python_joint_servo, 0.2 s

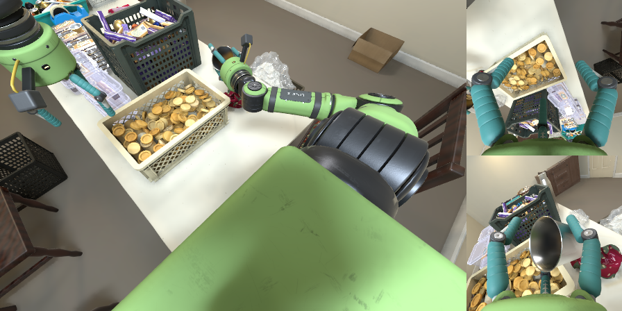R joints -7 62 -13 119 -29 -51 -99, 543 -431 287, 94 -34 -9, -32 -93 14, 80. L joints 103 5 -86 70 -79 99 -114, 501 -28 381, 0 0 -100, 0 100 0, 102. Torso joints 780. Camera 97 -46 681, 34 -34 -88, -70 -71 0
right.servo_j([-0.127, 1.087, -0.221, 2.077, -0.515, -0.891, -1.724])
right.gripper.move(0.080)
left.servo_j([1.806, 0.089, -1.506, 1.220, -1.379, 1.730, -1.988])
left.gripper.move(0.102)
torso.move(0.780)

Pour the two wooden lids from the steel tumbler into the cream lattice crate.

right.servo_j([0.106, 0.955, -0.448, 1.943, -0.621, -0.787, -1.902])
right.gripper.move(0.071)
left.servo_j([1.805, 0.090, -1.505, 1.220, -1.379, 1.730, -1.989])
